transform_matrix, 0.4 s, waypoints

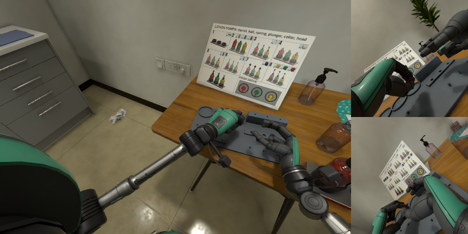R 536 -44 857, 42 91 0, 91 -42 0, 42, tips 14 19 124, 24 75 125, 6 75 125, -10 40 66, -21 39 60. L 569 32 811, 64 -31 -71, -64 31 -71, 0, tips 17 -44 122, 23 -55 124, 6 -59 125, -11 -43 56, -22 -42 51. Base. Head 27 39. Camera 142 39 1269, 59 35 -73, 45 -89 -7
right matrix: 0.004 0.907 0.422 0.536 0.003 -0.422 0.907 -0.044 1.000 -0.002 -0.005 0.857; gripper: 0.042; thumb: 0.014 0.019 0.124; index: 0.024 0.075 0.125; middle: 0.006 0.075 0.125; ring: -0.010 0.040 0.066; little: -0.021 0.039 0.060
left matrix: -0.434 -0.637 0.637 0.569 -0.901 0.305 -0.309 0.032 0.002 -0.708 -0.707 0.811; gripper: 0.000; thumb: 0.017 -0.044 0.122; index: 0.023 -0.055 0.124; middle: 0.006 -0.059 0.125; ring: -0.011 -0.043 0.056; little: -0.022 -0.042 0.051
base: 0.000 0.000 0.000
head: 0.470 0.679

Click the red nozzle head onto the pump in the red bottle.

right thumb: 0.015 0.019 0.124; index: 0.024 0.076 0.125
left matrix: -0.434 -0.637 0.637 0.568 -0.901 0.305 -0.308 0.032 0.002 -0.707 -0.707 0.800; gripper: 0.014; thumb: 0.015 -0.032 0.124; index: 0.024 -0.062 0.125; middle: 0.006 -0.062 0.125; ring: -0.010 -0.041 0.063; little: -0.021 -0.039 0.057
